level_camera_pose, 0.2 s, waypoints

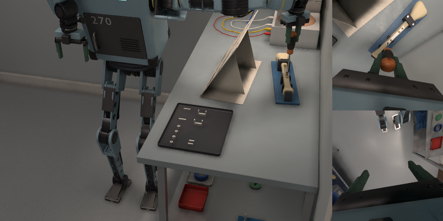R -408 857 1710, 0 100 0, 96 0 -29, 110. L 509 818 1750, 0 100 1, 91 0 40, 31. Base. Camera 1060, -1 55 83, 100 2 0
R398714677500600500596500471110 L627705688500600501591500540031 B500500500

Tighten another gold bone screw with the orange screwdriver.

L627705688501600501569499572022
